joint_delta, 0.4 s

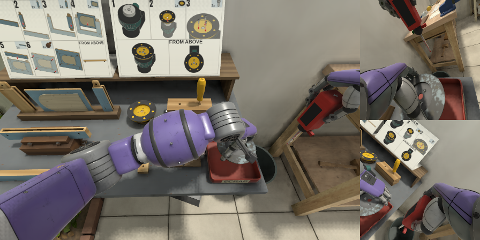R joints 97 94 -75 125 79 -57 22, 415 -348 268, 0 0 -100, 98 21 0, 35, tips 16 21 124, 22 71 125, 5 72 125, -12 64 121. L joints 66 3 -71 96 29 -71 28, 410 -187 101, 1 -1 -100, -62 78 -2, 96, tips 15 22 118, 22 -111 121, 4 -110 123, -12 -108 121. Torso joints 478. Base. Head 0 50. Camera 140 0 563, 64 0 -77, 0 -100 0

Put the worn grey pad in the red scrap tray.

R502501502501503498499485t504542483i499474491m500485495r500500500 L472501482462472554495500t499495502i499509503m500502500r500502500
